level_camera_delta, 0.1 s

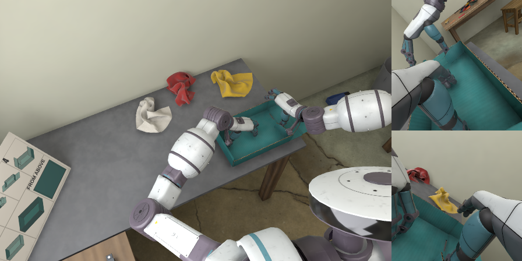R 315 1188 820, -16 93 34, -40 -37 84, 119, tips 22 -12 152, 30 130 153, 6 130 155. L 161 1245 710, 2 100 2, -90 2 -43, 110, tips 22 7 153, 30 -124 155, 6 -123 155. Base. Camera 2007, -3 85 52, 100 4 0

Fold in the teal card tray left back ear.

R485502489500500499500t501501500i500500500m500500500 L500512500498500502501t501498500i500500500m499494501 B500500500
